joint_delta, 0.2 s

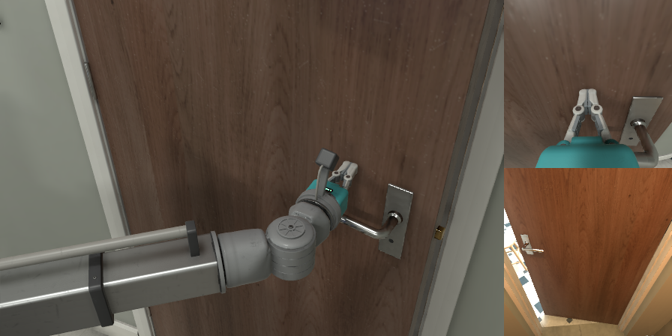R joints -81 156 127 90 -46 90, 48 909 1085, -60 80 0, 80 60 0, 0. Torso joints 585. Camera 633 536 1641, -73 26 -63, 36 93 -4

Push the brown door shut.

R495507507500495500500
